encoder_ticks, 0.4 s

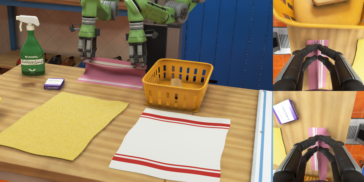R joints -4 -22 61 77 128 137 -48, 481 -172 91, 15 0 -99, -99 0 -15, 0, tips 19 -3 147, 18 7 148, -18 4 147, -18 -6 148. L joints -24 -18 68 61 119 134 -29, 483 69 91, 15 14 -98, 99 -2 15, 0, tips 18 2 147, 18 -8 148, -18 -11 148, -18 4 147. Torso joints 778. Camera 2175 548 685, -89 -26 -38, -29 96 3
2000,1802,2741,2918,3501,3602,1505,0,19,-3,147,18,7,148,-18,4,147,-18,-6,148,1773,1840,2824,2739,3403,3571,1715,0,18,2,147,18,-8,148,-18,-11,148,-18,4,147,778

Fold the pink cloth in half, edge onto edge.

2004,1851,2725,2871,3485,3629,1484,0,19,20,133,18,-28,125,-18,-29,125,-18,28,124,1787,1877,2835,2665,3417,3571,1709,0,18,-21,132,18,28,124,-18,24,126,-18,-30,124,781
